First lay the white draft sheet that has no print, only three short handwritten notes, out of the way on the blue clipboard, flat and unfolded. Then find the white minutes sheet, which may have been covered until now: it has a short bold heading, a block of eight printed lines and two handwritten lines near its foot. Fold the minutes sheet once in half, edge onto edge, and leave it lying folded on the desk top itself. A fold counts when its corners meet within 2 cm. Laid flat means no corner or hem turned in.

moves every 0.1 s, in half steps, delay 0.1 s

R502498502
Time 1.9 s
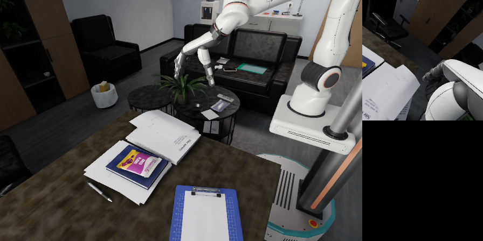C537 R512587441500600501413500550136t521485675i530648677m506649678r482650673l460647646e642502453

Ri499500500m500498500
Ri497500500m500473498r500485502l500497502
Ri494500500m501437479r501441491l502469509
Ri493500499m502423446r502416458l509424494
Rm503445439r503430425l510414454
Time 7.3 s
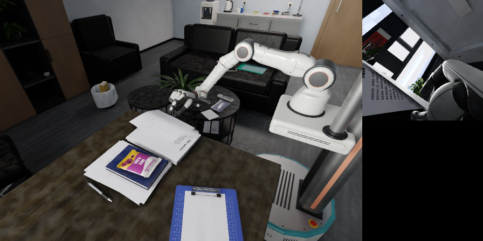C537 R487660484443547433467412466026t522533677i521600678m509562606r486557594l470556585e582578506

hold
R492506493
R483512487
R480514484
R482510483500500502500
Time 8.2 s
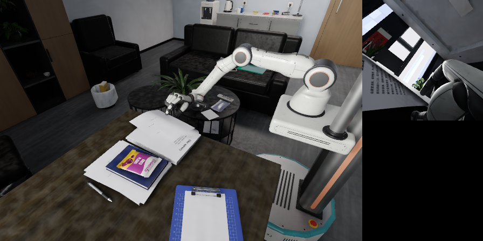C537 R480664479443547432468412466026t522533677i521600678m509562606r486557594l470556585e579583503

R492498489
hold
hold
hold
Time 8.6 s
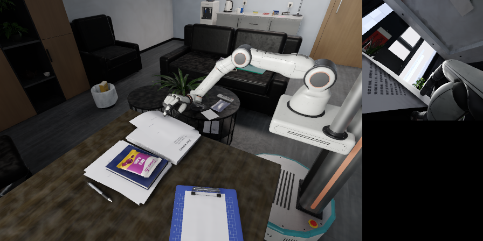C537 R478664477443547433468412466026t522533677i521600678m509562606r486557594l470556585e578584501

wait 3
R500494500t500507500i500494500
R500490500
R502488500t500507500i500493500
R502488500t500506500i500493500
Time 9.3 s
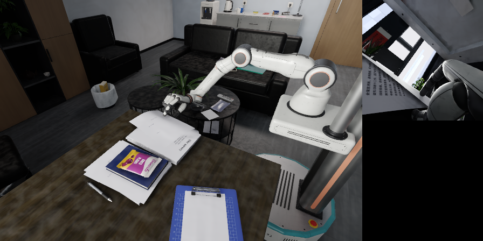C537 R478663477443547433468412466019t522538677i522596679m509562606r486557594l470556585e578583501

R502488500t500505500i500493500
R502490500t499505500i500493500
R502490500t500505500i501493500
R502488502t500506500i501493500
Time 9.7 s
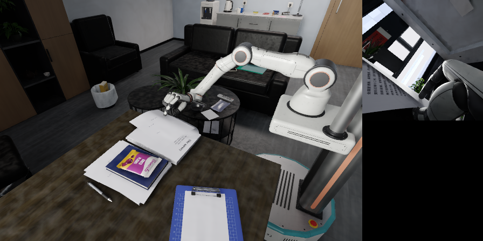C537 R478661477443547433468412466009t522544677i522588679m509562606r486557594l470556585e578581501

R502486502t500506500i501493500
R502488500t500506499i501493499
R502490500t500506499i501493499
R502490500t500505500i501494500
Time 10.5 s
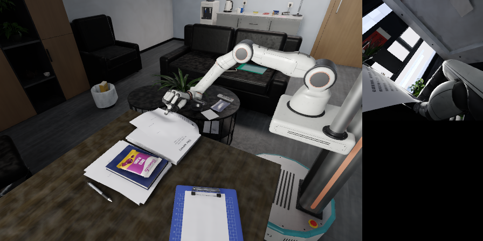C537 R478657477443547433468412466000t521554678i523575679m509562606r486557594l470556585e579578501

Rt501516494i502482494m500500497r500500498l501500498
Rt503529488i505469487m500499495r500500496l501500496
Rt505539483i508460481r500500496
Rm500500495r500500496l501501496
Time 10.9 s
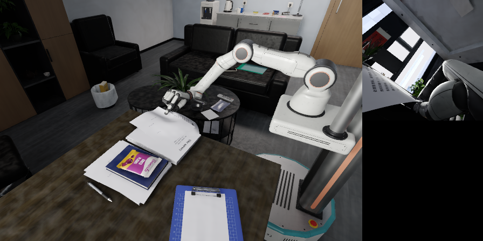C537 R478657477443547433468412466000t521554678i523574679m509562603r486557592l470556583e579577501

Rm500500495r500500496l501501496
Rr500500496
Rm500500496r500501496l500501497
Rm500500496r500501496l500501497
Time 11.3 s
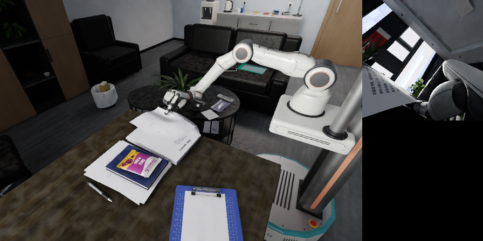C537 R478657477443547433468412466000t521554678i523574679m509561597r486557587l470557578e579577501

Rm500500496r500501496l500501497
Rm500500496r499501496l500501497
R502496500m500501497l500501497
R501490496m500501497r499502498l500501498
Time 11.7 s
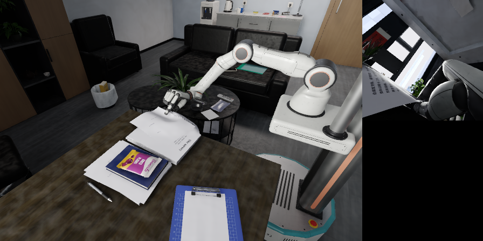C537 R478657477443547433468412466000t521554678i523574679m509562592r486558582l470558574e579577501

R498484492m500502498
R495484487r500502499
R495490485498498500500r500502499
R494494483498496500500
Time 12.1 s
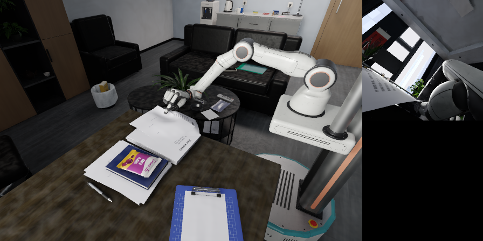C537 R477654475443547433468412466000t521554678i523574679m509564589r486560580l469559572e578575500

R494498483498496500500
R494498481496496503500
R494500483
R496500489
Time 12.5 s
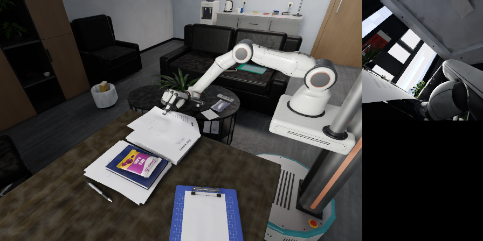C537 R475654471444545430470411467000t521554678i523574679m509564589r486561579l469559572e577577498

hold
hold
hold
hold
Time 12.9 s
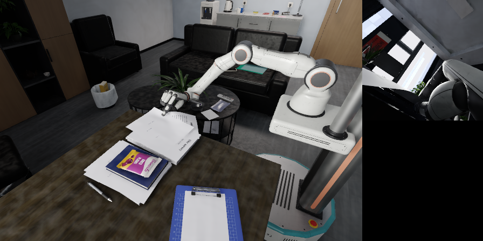C537 R474654470444544430470410467000t521554678i523574679m509564589r486561579l469559572e576578497

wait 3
Rt504538483i507463482
Rt503525490i504477490m500499504r500499502l501499502
Rt501502497i500501498m500497510r500497508l501497508
Rt499488499i496519500m500500511r500495509l500498508
Rt497485499i493520499m500500509r500498510l500499505
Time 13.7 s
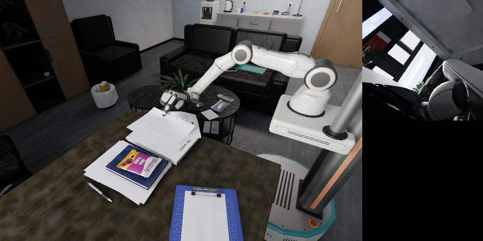C537 R474654470444544430470410467000t523555676i526576678m509561596r486558585l470557577e576578497

Rt498485501m500500503l500500502
Rt500494501i499504500m500500503r500501505l501500502
Rt500500501m500500503l501500502
Ri500498500l500500502
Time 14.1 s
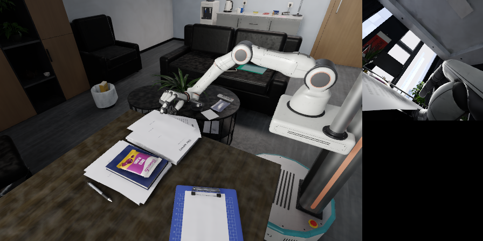C537 R474654470444544430470410467017t521540677i522594678m509562603r486557593l469556582e576578497

Rt500501500m500500502l500500502
Rl500499502
R507500505l501499501
R510504508l501499501
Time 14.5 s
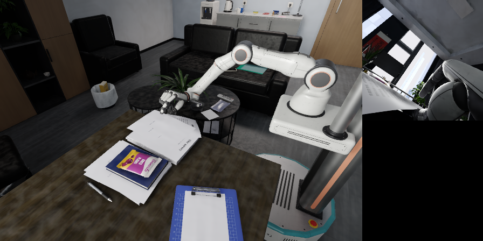C537 R474654470444544430470410467015t521541677i522592678m509562605r486557594l469556584e576578497

R508506511
R504506509
R498504511
R493504514500498500500
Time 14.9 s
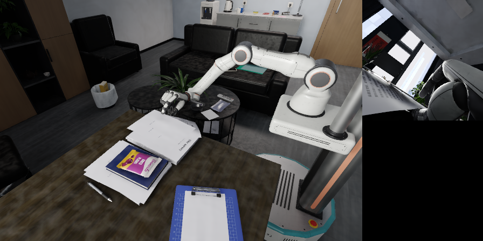C537 R475656472444544430470410467014t521541677i522592678m509562605r486557594l470555585e577579498

R487502515
R480500514502498500500
R479502515
R477502517502500500500
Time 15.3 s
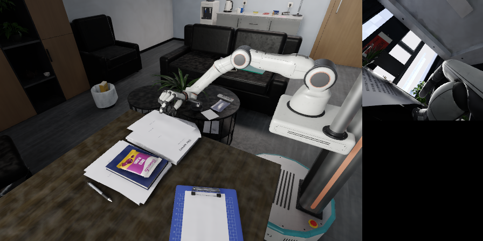C537 R472656475446545429470411466014t521541677i522592678m509562605r486557594l470555585e577585499

R479502517502500500500
R479500517502498500500
R479500515
R480500514
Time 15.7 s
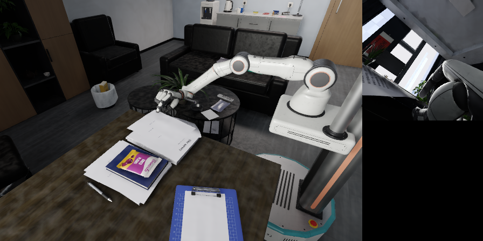C537 R467657479448546428470411464014t521541677i522592678m509562605r486557594l470555585e577593499

R489500508
hold
hold
Rt500501500
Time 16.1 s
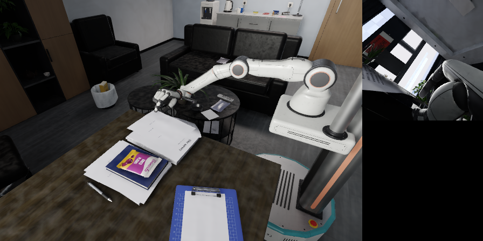C537 R464658480447546429470411464014t521541677i522592678m509562605r486557594l470555585e577598499

R502494500500500500500t500506500i500495500
R502490500
R502490500t500506500i500495500
R502490500t500505500i500495500
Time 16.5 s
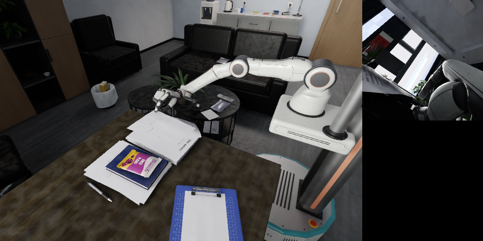C537 R464657480447546429470411464007t521546677i522588678m509562605r486557594l470555585e577597499

R502490500t500505500i501495500
R502490500t500505500i501495500
R502492500t500505500i501495500
R502490500t500505500i500495500
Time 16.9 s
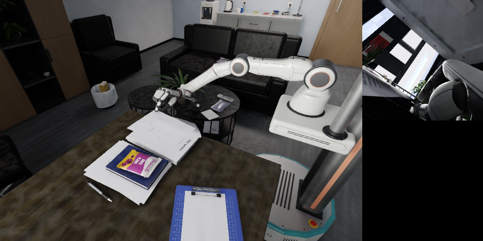C537 R464655480447546429470411464000t521552677i523582678m509562605r486557594l470555585e577595499

R502490500t500505500i500495500
R502490500t500505500i501494500
R502494500t500505500i501494500
Rt500506500i501493499
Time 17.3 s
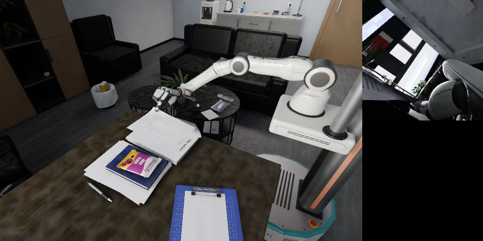C537 R464654480447546429470411464000t522557677i523577679m509562605r486557594l470555585e577594499

Rt500508497i501491497r500500499
Rt502524491i504477491m500500497r500500496l500501497
Rt504536485i507464484m500499495l501500496
Rt504540482i507460481r500500496l501501496
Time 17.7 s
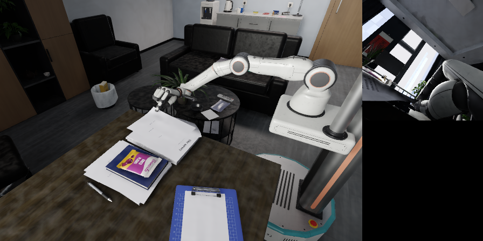C537 R464654480447546429470411464000t522558678i524575679m509562603r486557592l470556583e577593499

Rm500500495r500500496l501501496
Rm500500495r500500496
Ri507461481r500501496l500501497
Rm500500496r500501496l500501497
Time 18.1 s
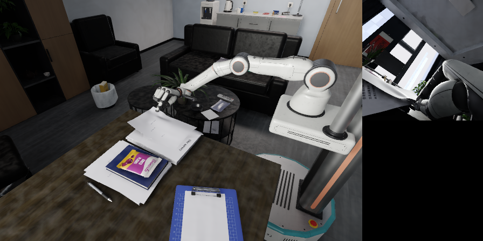C537 R464654480447546429470411464000t521559677i524574679m509562597r486557587l470557578e577594499

Rm500500496r500501496l500501497
Rm500500496r499501496l500501497
Rm500501496r499501497l500501497
Rr499501497
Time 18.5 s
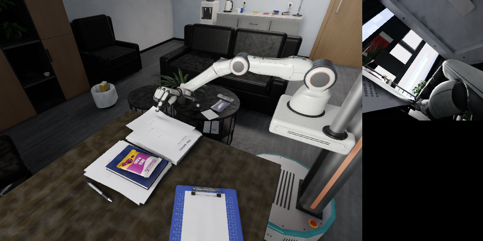C537 R464654480447546429470411464000t520559677i524574679m509562592r486558582l469558574e577594499

Rm500502498r500502498l500501498
hold
Rr500502499
hold
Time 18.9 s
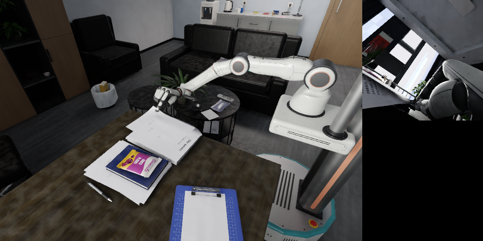C537 R464654480447546429470411464000t520559677i524574679m509564589r486560580l469560572e577594499

hold
hold
hold
hold
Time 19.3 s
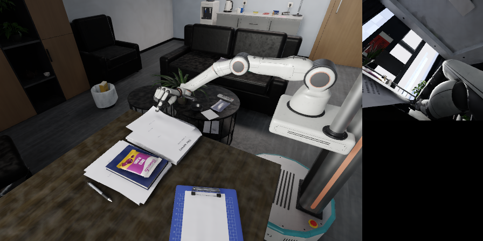C537 R464654480447546429470411464000t520559677i524574679m509564589r486561579l469560572e577594499

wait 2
R502502500t505532486i506468485m500500501r500500501l501499502
R502506500t502508495i501493496m500499507r500497504
R502508500t502487499i499515499m500501510r500498508l502496508
R502506500t502482500i498522501m500499513r500498512l501498507
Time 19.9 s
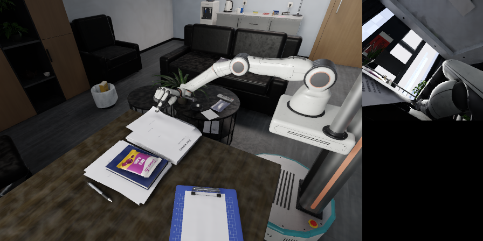C537 R464655480447546429470411464000t520559677i523575679m509563591r486560581l469559573e577595499

Rt501474501i497525500l500499505
R504500501t500484501i499513500m500498505r500499506l500499502
R519502504t500494500i500503499l500500502
R535504509i500498500m499500501l500500502
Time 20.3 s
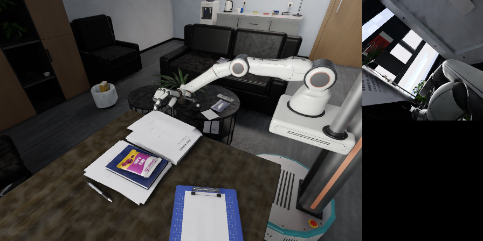C537 R464656480447546429470411464023t521535677i521599678m509562604r486557593l469556580e577596499

R541504510t500501500l500500503
R541504510m500500501
R542506508
R542508506l501500501
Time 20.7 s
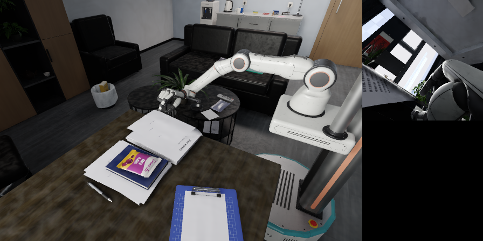C537 R472658482447546429470411465023t522536677i522598678m509562605r486557594l469556584e578589502

R543510501502492500500
R544512495502484502500
R543512493502482502500
R543514493502484500500
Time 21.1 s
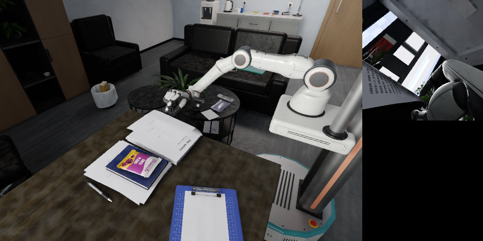C537 R481660482450547427473412462022t522536677i522598678m509562606r486557594l470556584e580587504

R541512489500486500500
R534512485500486502500
R523508481
R516504476
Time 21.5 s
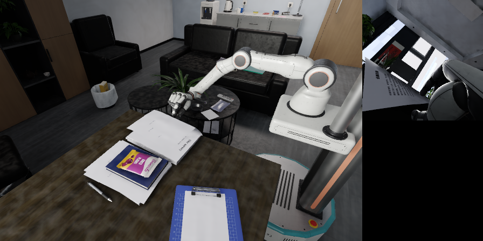C537 R490663479457547423477412459022t522536677i522598678m509562606r486557594l470556584e580589505

R511502473
R507502476
R505500485
hold
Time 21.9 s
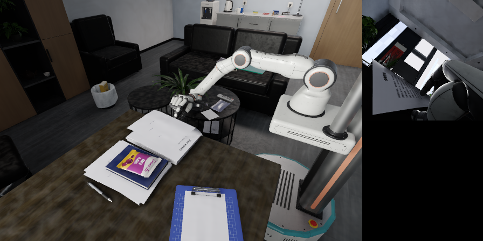C537 R492664474458547422478412458022t522536677i522598678m509562606r486557594l470556584e579586503

hold
hold
R500496500t500505500i500495500
R500492500
R502488500t500505500i500494500
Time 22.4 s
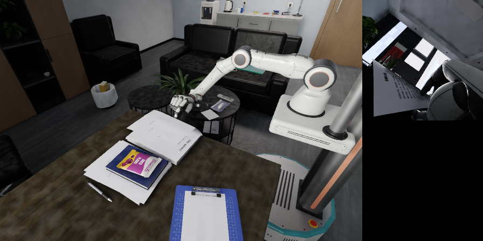C537 R492664473458547422478412458021t522537677i522597678m509562606r486557594l470556584e579586503

R502488500t500504500i500494500
R502490500t499504500i500494500
R502492500t499504500i500494500
R502490500t500504500i501494500
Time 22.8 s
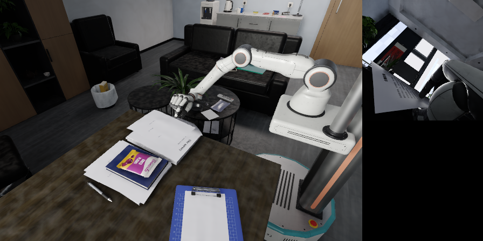C537 R492662473458547422478412458011t522543677i522589678m509562606r486557594l470556584e579584503

R502490500t500504500i501494500
R502490500t500505500i501494500
R502490500t500505500i500494500
R502490500t500505500i500494500
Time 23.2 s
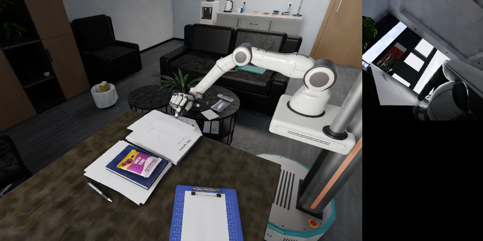C537 R492661473458547422478412458002t521548677i523582679m509562606r486557594l470556585e579582503

R502490500t500505500i501494500
R500490500t500505500i501493499
R500490500t500505500i501493499
R502490500t500505500
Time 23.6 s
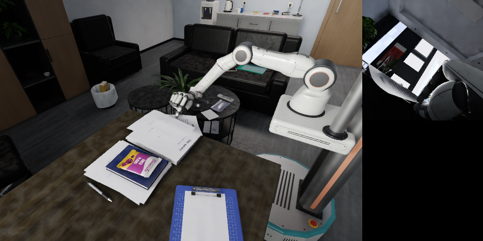C537 R492659473458547422478412458000t522554677i523575679m509562606r486557594l470556584e579581503

R502490500t500507499
R502492500t501509497i502490497m500500499r500500499
Rt502523492i504476491m500500496r500501496l500500497
Rt504535485i507464483m500499495r500500496l501500496
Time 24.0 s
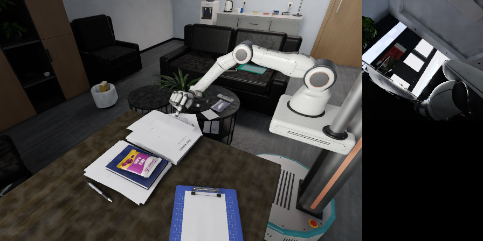C537 R492657473458547422478412458000t521554678i524575679m509562606r486557594l470556584e580580503

Rt504540483i507461481m500500495r500500496
Rm500500495r500500496l501501496
Rm500500495r500500496
Rt504539483i507462481m500500496r500501496l501501497
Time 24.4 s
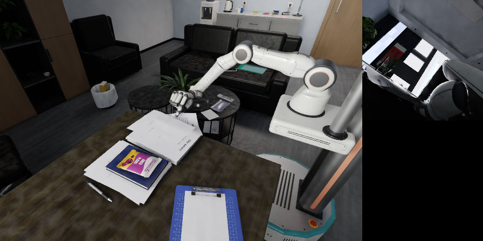C537 R492657473458547422478412458000t522555677i524573678m509562599r486557589l470556580e580580503

Rm500500496r500501496l500501497
Rm500500496r499501496l500501497
Rm500500496r499501496l500501497
Rm500501496l500501497
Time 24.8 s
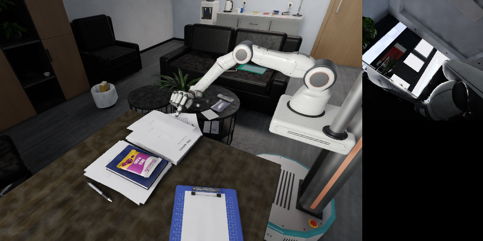C537 R492657473458547422478412458000t521555677i524573678m509562594r486558584l470558576e580580503

Rr500502498
Rm500502498r500502498l500501498
hold
Rr499502499
hold
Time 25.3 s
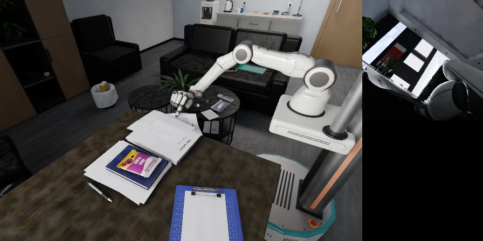C537 R492657473458547422478412458000t521555677i524573678m509564589r486561580l469559572e580580503

hold
hold
hold
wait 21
R501492496496502501500
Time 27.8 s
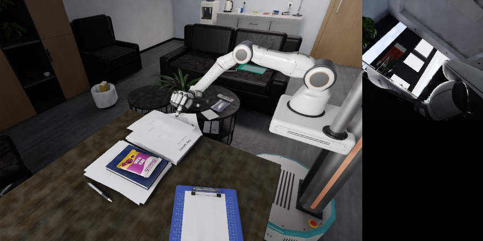C537 R492657473458547422478412458000t521555677i524573678m509564589r485561580l469559572e580580503

R500486492493506504500
R498486490491508504500
R498492490491508506500
R498496488493508506500
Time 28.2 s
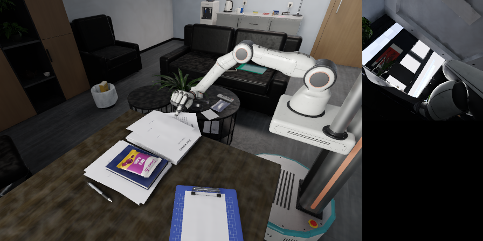C537 R491655472455543422478410463000t521555677i524573678m509564589r485561580l469559572e579578502

R500500488493508504500
R498500488493508504500
R498502488493510504500
R500504490495508505500
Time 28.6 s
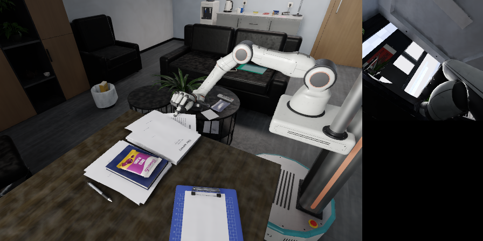C537 R490655469449537423479407469000t521555677i524573678m509564589r485561580l469559572e578579501

R500506492495504505500
R501510496495500503500
R502512498495500503500
hold
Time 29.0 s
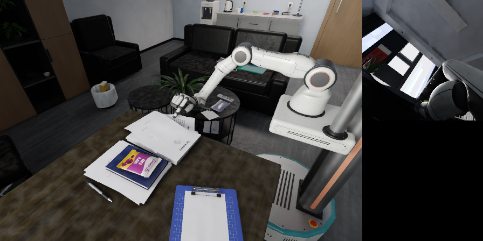C537 R489657468445533423481406474000t521555677i524573678m509564589r485561580l469559572e577582500

hold
hold
hold
hold
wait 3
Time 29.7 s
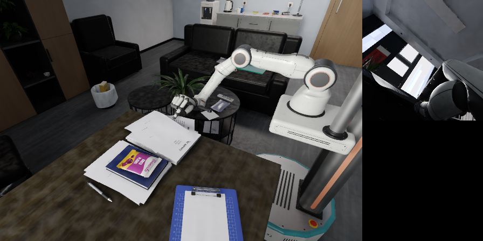C537 R489657468444531423482405475000t521555677i524573678m509564589r485561580l469559572e577584500

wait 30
Rt503530487i505471486m500499502r500499502l501499502
Rt501508495i500499498m500499508l502497504
Rt500489499i498515499m500496512r500498507l501497510
Rt500485500i497520500m500498511r500497512l501498510
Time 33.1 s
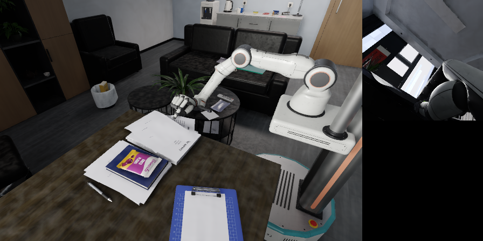C537 R489657468444531423482405475000t522555677i524574678m509563592r486560581l469558574e577584500

Rt499482501i497521500m500500508
Rt500492501i499509501m500500503r500499506
Rt500498500i500501500m499501503l500500501
Rt500501500i500498500
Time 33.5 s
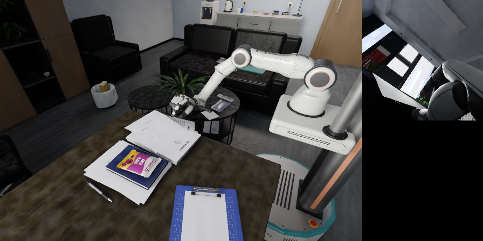C537 R489657468444531423482405475018t521539676i521595678m509561604r486557593l470556584e577584500

R498500509
R496502519502502500500
R495504524504502497500
R493504524504502497500
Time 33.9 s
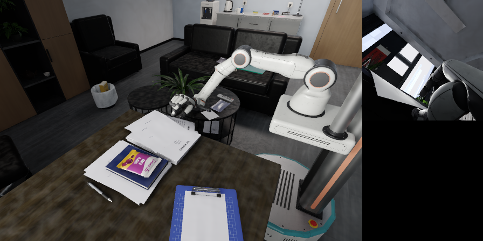C537 R489658470444532424481405474016t521540676i522594678m509562606r486557594l469556584e578584501

R484502524504502497500
R474498524505504495500i500499500
R464494522507506492500
R457494521506506491500
